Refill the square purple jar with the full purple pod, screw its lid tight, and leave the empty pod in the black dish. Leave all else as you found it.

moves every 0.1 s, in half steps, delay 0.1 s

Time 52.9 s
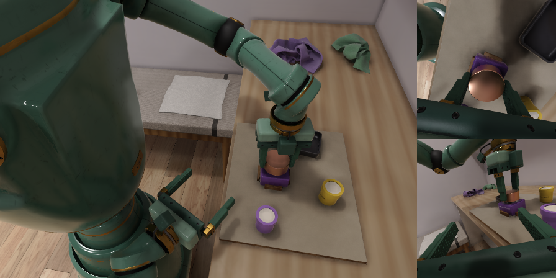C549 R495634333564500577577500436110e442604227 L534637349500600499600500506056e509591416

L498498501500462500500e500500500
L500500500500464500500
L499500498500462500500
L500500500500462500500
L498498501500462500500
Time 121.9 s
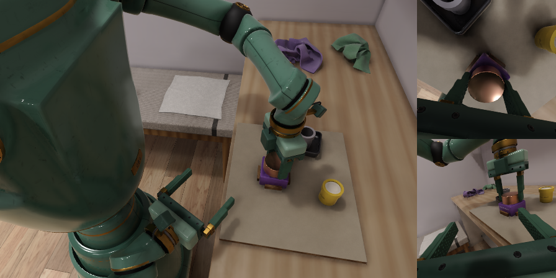C549 R495633333564500577577500436110e442604228 L535639349500600500523500403057e512583418

L498502501500510500500
L497504502500510500500
L498504501500510500500
L498502501500512500500
L498504501500516500500
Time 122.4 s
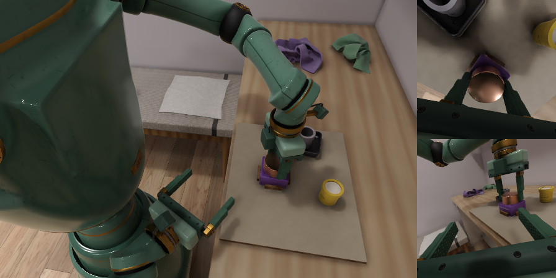C549 R495633333564500577577500436110e442604228 L535639349500600499516499401056e512584418

L497504502500520500500
L497504502500518500500
L497502502500514500500
L500500500500500500500
hold
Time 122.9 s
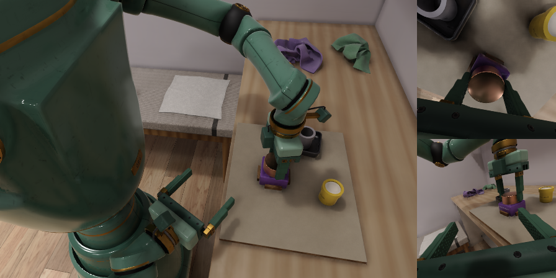C549 R495634333564500577577500436110e442604228 L535639349500600500507500400056e512584418

hold
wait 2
L498500501500498500532
hold
L500500500500500500500
L500498500
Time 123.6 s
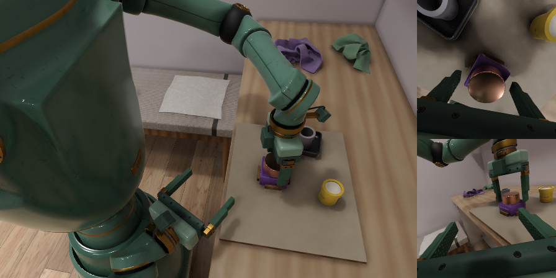C549 R495633333564500577577500436110e442604228 L535639349500600500507500400088e512584418

hold
L498494501
L498486501500500500505
L500478500
L500470500500500500503
